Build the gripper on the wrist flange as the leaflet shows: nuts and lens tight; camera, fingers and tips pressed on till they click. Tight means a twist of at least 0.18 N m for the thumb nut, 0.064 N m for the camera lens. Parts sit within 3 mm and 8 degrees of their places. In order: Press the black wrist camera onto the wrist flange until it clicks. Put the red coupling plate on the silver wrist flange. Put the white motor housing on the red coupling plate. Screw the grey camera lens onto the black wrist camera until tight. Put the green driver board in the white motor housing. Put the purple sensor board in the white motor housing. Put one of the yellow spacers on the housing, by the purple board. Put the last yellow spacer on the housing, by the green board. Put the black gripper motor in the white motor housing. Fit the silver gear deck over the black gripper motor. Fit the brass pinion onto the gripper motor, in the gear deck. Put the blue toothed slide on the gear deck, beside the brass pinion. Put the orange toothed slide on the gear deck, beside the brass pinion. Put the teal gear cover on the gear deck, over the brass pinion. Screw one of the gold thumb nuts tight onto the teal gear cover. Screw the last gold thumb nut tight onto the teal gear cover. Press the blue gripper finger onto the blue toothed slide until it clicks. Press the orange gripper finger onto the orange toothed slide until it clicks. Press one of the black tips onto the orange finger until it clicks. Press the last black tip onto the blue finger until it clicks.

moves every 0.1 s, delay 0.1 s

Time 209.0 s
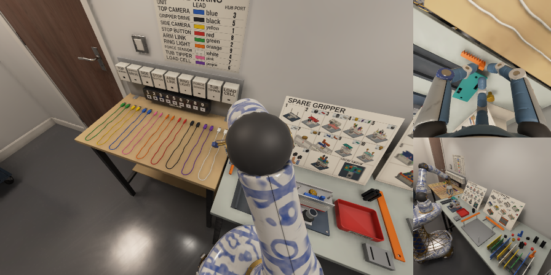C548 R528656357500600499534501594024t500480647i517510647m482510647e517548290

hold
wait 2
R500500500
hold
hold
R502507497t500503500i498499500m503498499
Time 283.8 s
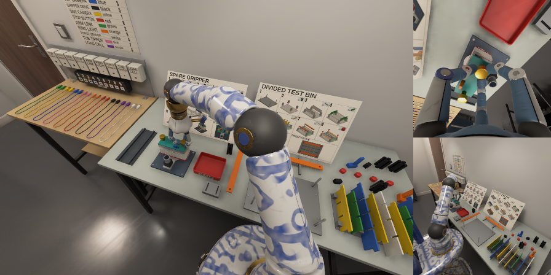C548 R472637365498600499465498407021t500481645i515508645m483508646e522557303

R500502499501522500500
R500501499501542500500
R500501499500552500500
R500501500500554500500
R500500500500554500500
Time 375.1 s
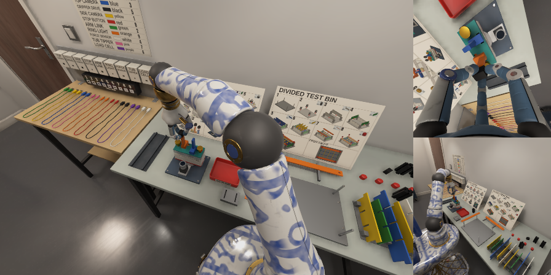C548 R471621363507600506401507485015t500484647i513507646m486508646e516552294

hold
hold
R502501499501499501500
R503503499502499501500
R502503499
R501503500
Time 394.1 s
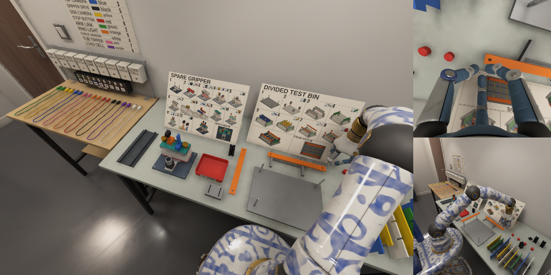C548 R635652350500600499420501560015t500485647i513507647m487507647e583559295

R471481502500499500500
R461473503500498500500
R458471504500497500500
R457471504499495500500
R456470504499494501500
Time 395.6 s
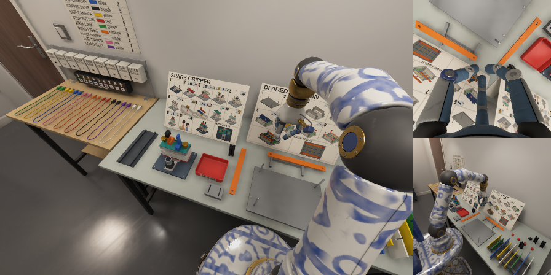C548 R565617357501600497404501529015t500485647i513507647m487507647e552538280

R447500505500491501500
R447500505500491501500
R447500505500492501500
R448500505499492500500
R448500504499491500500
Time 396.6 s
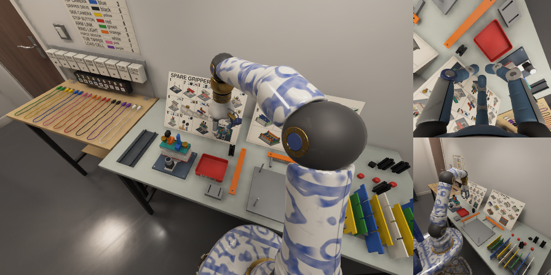C548 R507617362501600496400501497015t500485647i513507647m487507647e537543288

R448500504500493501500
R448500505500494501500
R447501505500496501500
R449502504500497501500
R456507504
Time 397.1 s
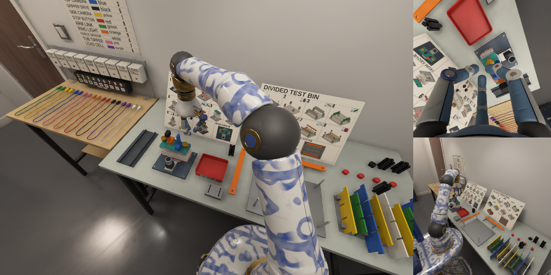C548 R479617364501600495401500486015t500485647i513507647m487507647e524552298

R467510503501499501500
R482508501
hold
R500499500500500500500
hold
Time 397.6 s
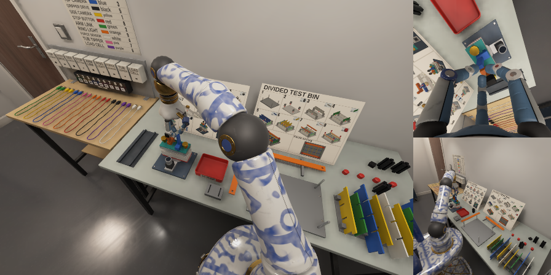C548 R467620365500600495401500485015t500485647i513507647m487507647e515560303

hold
hold
hold
B500497500
B502488500
B503474500
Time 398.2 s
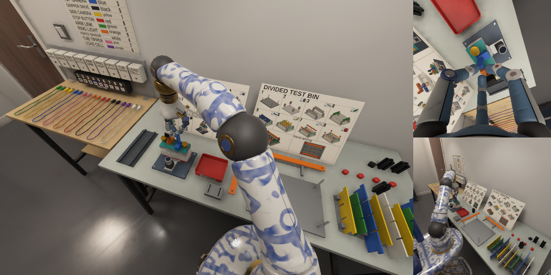C548 R467620365501600495401500485015t500485647i513507647m487507647e515560303

B505461500
R502499499 B506451500
B507444501
B507440501
B507440500
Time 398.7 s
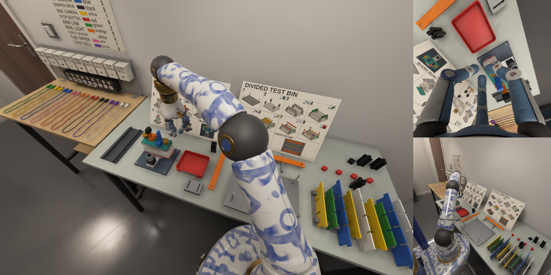C548 R467620365501600495401500485015t500485647i513507647m487507647e512560304

B506445500
B506452501
R499500500 B505462501
B503474500
B501488500
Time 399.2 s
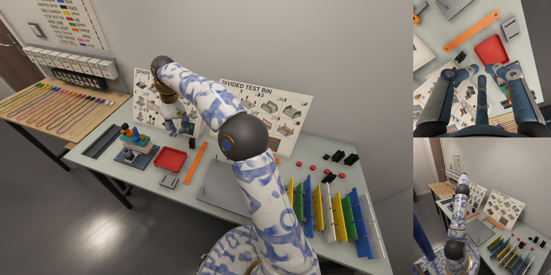C548 R467620365500600495401500485015t500485647i513507647m487507647e513560303

hold
hold
hold
hold
hold
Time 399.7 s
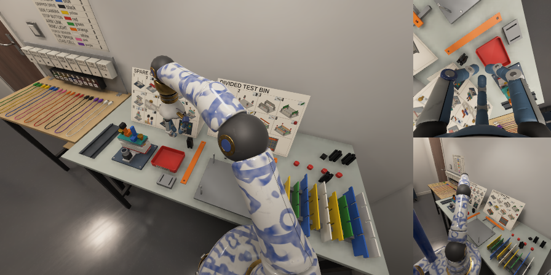C548 R467620365501600495401500485015t500485647i513507647m487507647e515560303

R516500500500501500500t500499500i501501500m499501500
R534500500500502500500t500493500i506504500m494504500
R546499500500504500500t500489500i509505500m491505500
R550499501500507500500
R552499500500510499500m495503500
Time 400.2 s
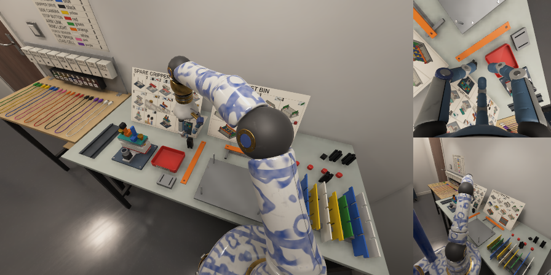C548 R482621365500600495401500489030t500476647i519511647m481511647e523554300

R553499500500513499500
R551499500500516499500
R548499500500518499500
R547499500500518499500
R546499501500517499500
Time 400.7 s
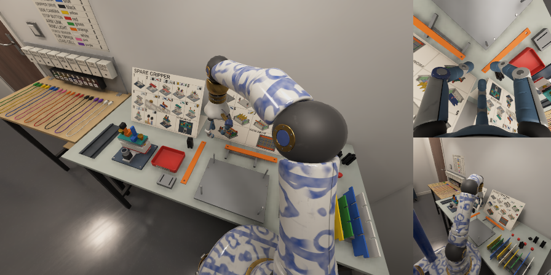C548 R509620365500600496402501518036t500474647i522513647m477513647e535545293

R546500500500517499500
R546500500501518499500
R545500500501518499500
R545499500500518499500
R546500500500518499500
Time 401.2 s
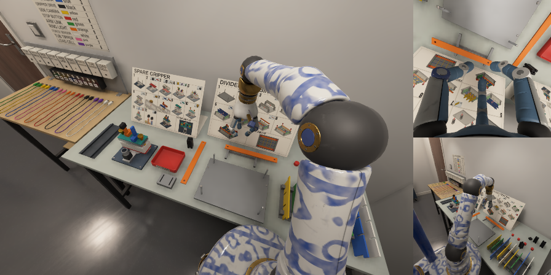C548 R537620366500600497415501552036t500474647i522513647m477513647e544542288

R546500500500518499500
R545499500500518499500
R546500500501518499500
R546500500501517499500
R545500500500517499500
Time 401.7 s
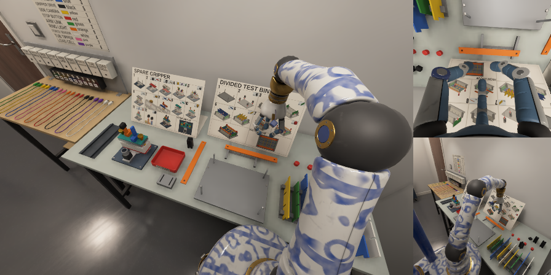C548 R562620366500600498437502578036t500474647i522513647m477513647e551542288

R545500501500518499500
R546500500501518499500
R546500500501518499500
R545500500501518499500
R545503500501518499500
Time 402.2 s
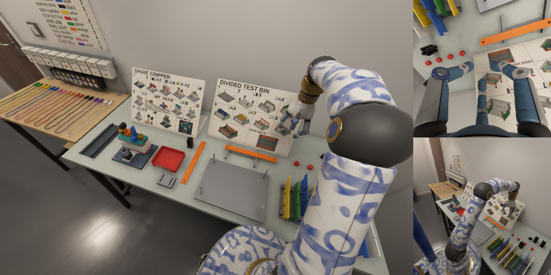C548 R584620366500600498464502593036t500474647i522513647m477513647e557545291

R545506500501517499500
R544511500500517499500
R543516500500518500500
R541520501501518500500
R541524501501517499500
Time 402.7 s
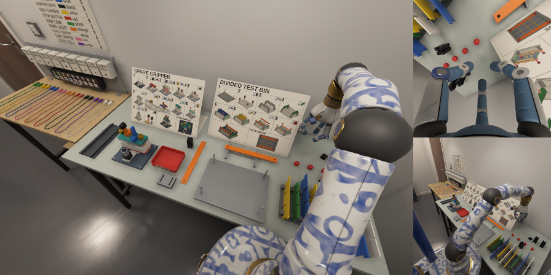C548 R609626366499600498497502600036t500474647i522513647m477513647e567552296

R541526500501516499500
R543528500501514499500
R544529500501511499500
R543528500501508499500
R538525500501505499500
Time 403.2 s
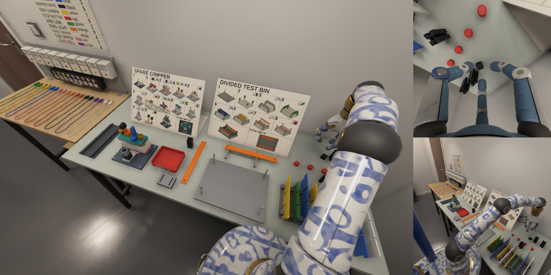C548 R632641366500600499523501597036t500474647i522513647m477513647e579565303

R530520501
R517512501
hold
R500499500500501500500
R500499500
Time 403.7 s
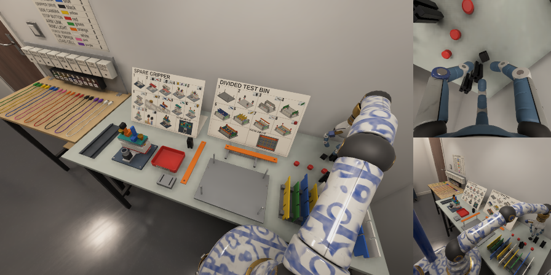C548 R642648366500600500526500597036t500474647i522513647m477513647e588577306

hold
hold
hold
hold
R491492501t500506500i495497500m505497500
R483488502500499499500
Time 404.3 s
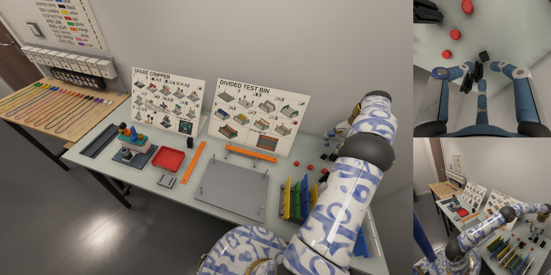C548 R642648366500600499527501596036t500474647i522513647m478513647e588577306

R482499503495493496500t500503500i498499500m502499500
R485514504489487493500t500506498i493496498m506496498
R490520504484482491500t500501500i499500500m501499500
R494519503482479490500
R498518502482481491500
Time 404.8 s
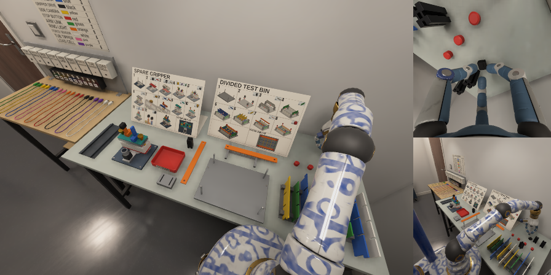C548 R635652367513598484506516599022t500481646i516509646m483509646e581577311

R499518502484484492500
R499511501490491495500
R499503500496497498500
hold
hold
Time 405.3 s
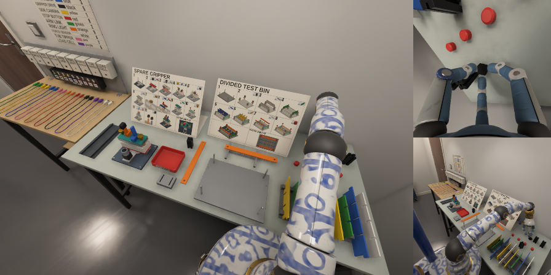C548 R635657367526592469489534593024t500480647i517510647m483510647e576588318

Rt500510500i493496501m492505500
Ri494496501
Rt500510499i493496500m492505500
Ri494496498m490506500
Ri495497499m490506500
Rm490506500
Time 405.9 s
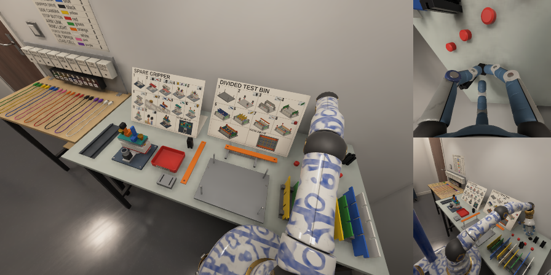C548 R635657367526592469489534593018t500492646i510506647m473516647e576588318

Rm492505500
hold
hold
hold
R502507497
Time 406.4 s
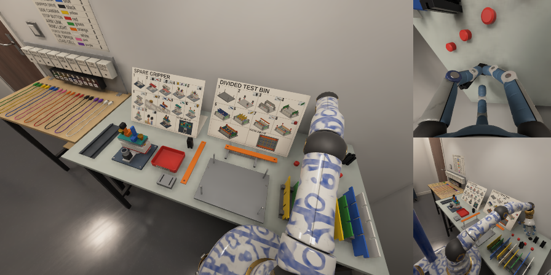C548 R635657367526592469489534593025t500492646i508504647m462522647e576588318

R504513495
R505515494500501501500
R504514495
R503511496
R502508497
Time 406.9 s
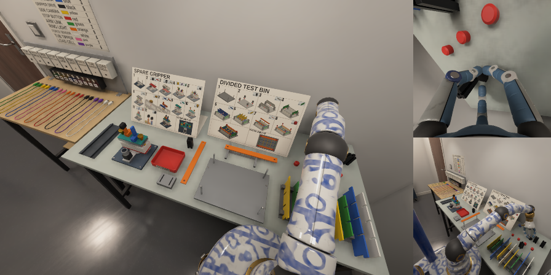C548 R636663365525592469490534593025t500492646i508504647m461523647e577589318

R503504499
R503501501
hold
hold
Rm509494500
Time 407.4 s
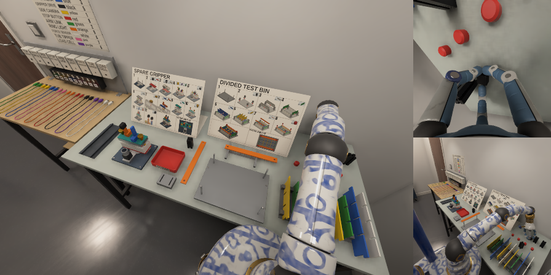C548 R638666365525592469490534593025t500492646i507504647m461523647e578590318

Rm510494500
Rm511494500
hold
Rm507496499
Ri499500499m509495498
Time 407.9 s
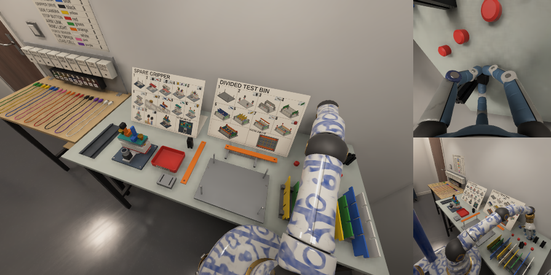C548 R638666365525592469490534593018t500492647i508504647m471517647e578590318

R500500500t500501500i498500498m511493497
Rt500502500i497501497m513492496
Ri495501497m514492495
Rt500504499i494502498m514492495
Rt500505498i493503499
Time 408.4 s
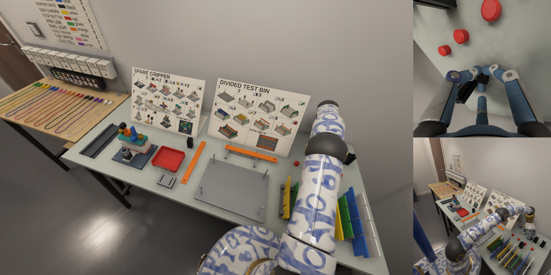C548 R638666365525592469490534593017t500491648i508503646m473516647e578590318

hold
hold
hold
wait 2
R500494500
R499487501
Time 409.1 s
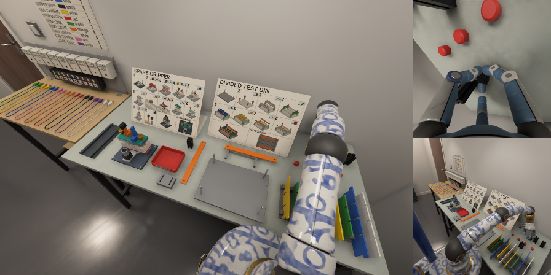C548 R638666365525592469490534593017t500492647i508504647m473516647e578590318

R494481503
R490479505501501499500
R490486504507506497500
R492494503514511494500
R494498501518514493500e480463489
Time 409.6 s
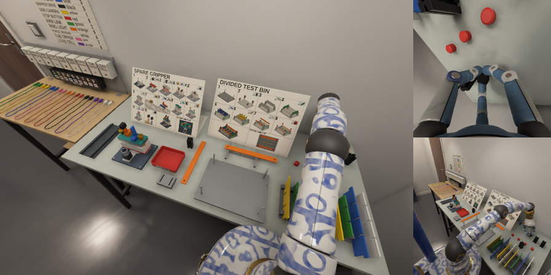C548 R634658366526593472494530595017t500492647i508504647m473516647e575583316

R495499500518514494500e481467489
R496499500518514495500
R497499500519513496500
R496500500519513497500
R496500500519514497500
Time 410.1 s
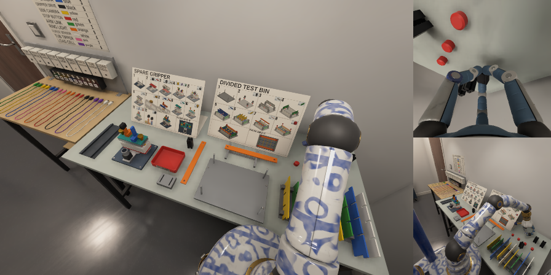C548 R632657368532595496522497598017t500492647i508504647m473516647e566566310

R496500501519514498500
R496500500519513499500
R496500500519512500500
R496500501519512500500
R497501501519513501500
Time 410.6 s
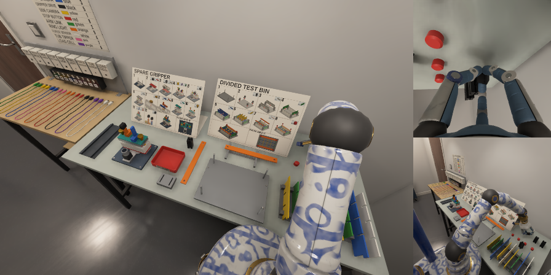C548 R630658369537590520545463581017t500492647i508504647m473516647e561557304

R497502500519513502500
R496502500520512502500
R496502501520511503500
R497502500520510504500
R497502500520510505500
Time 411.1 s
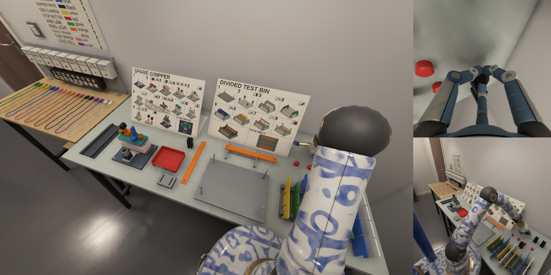C548 R629658370543580542563440550017t500492647i508504647m473516647e562552299

R496502501521510505500
R496504501520509505500
R495510502516507505500
R494515503511504504500
R496512502
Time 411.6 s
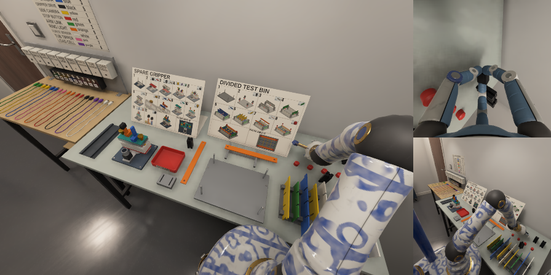C548 R627660371546566560574434515017t500492647i508504647m473516647e575552292

hold
hold
hold
hold
R500500500501500500500
hold
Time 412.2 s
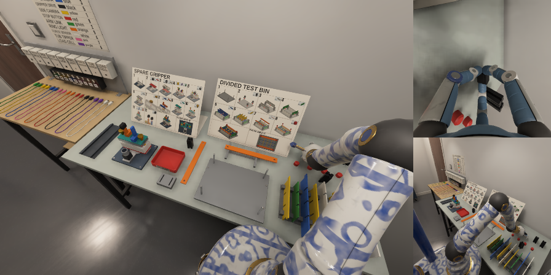C548 R626663371546564562575435511017t500492647i508504647m473516647e578554293

hold
hold
R500501500497499502500
R500502501495499504500
R500503501
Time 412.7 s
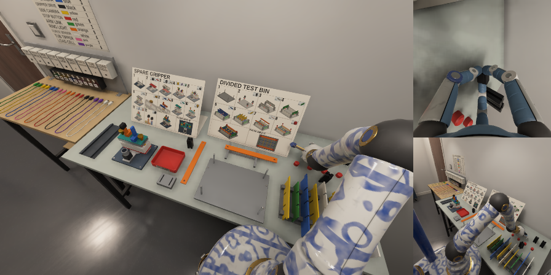C548 R626664371545565562576436512017t500492647i508504647m473516647e578554292

R500504500
R500503500
R500503500
hold
R500501499499500501500t500500499i499500499m502499499
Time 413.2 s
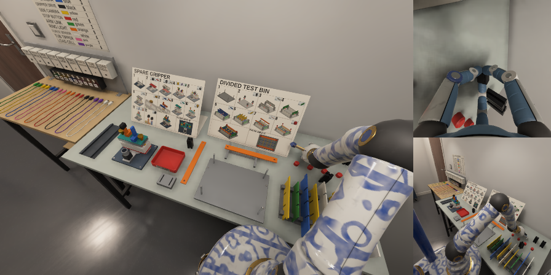C548 R626665371543567560577438514017t500492647i508504647m473516647e578555293

Ri498499500m502497499
R500500500500500500500t500499499i497499499m504495498
Rt500499499i496499499m507493497
Rt500500499i496500498m509492496
Rt500501500i495501498m495501499
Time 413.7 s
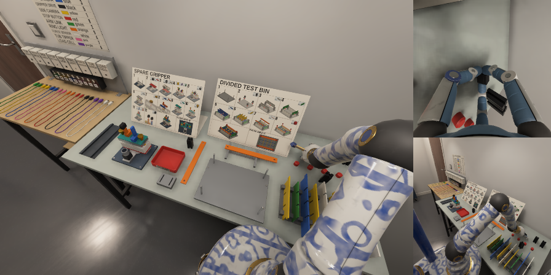C548 R626665371543568560578439514018t500491646i508503647m472516647e578555293

Rt500503500i495502498m489506500
Rt500504501i495503499m488507501
Rt500502501i498501500m488509501
Rt500499500i501499500m494505500
Ri501498500m499501500
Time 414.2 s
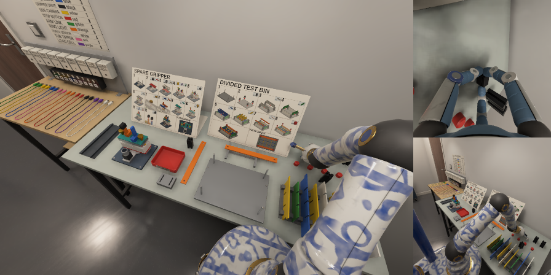C548 R625665371542568560578439514025t500494647i505507647m459523647e578555293

Ri501498500m502499500
Rm502499500
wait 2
R499500501
R497500501
R496496498t500499501
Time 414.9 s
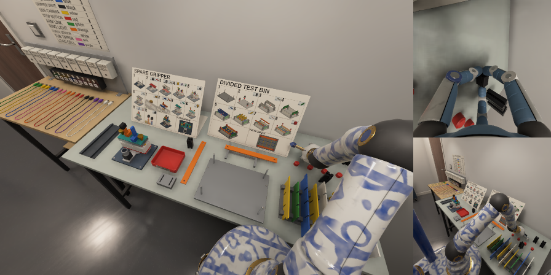C548 R625665371542568560578439514027t500492646i507505647m459524647e578555293

R494492493
R492487488
R491485487t500501500
R494489491t500501499
hold
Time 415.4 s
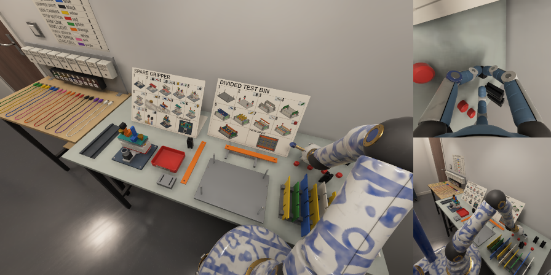C548 R621660367543567560578438514027t500491647i507505647m459524647e575550289

hold
hold
hold
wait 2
R505496502488492500500t500486500i513507500m521488500
R509493505476484499500t500484500i514508500m520489500
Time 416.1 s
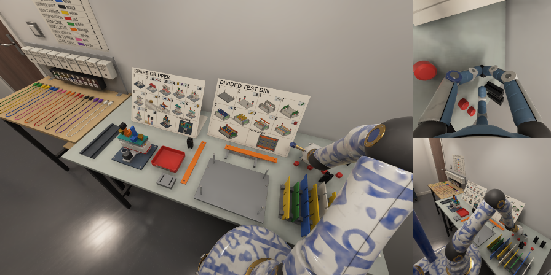C548 R621660366541569559578439517027t500491647i507505647m460523647e574549288

R509492506472480500500t500487500
R509493505472479502500i506503500
R510494504472478503500
R510495504473476505500
R509496505475475507500
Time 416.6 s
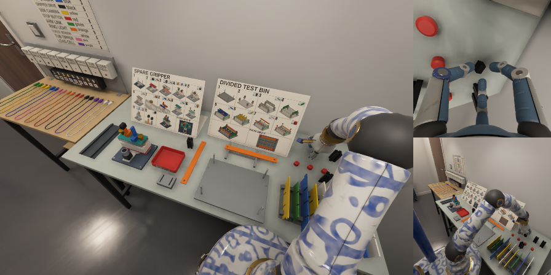C548 R626657369521593530560464571034t500475647i521512647m478513647e572552294

R510499505477476508500
R509505504481479509500
R509511504486484508500
R506509503493491504500
R501504501498497501500
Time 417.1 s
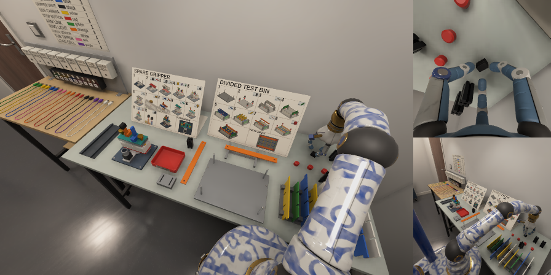C548 R630659370500600500530499595034t500475647i521512647m479513647e584572305

hold
hold
hold
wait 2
R500508502500499500500
R499515503500497501500
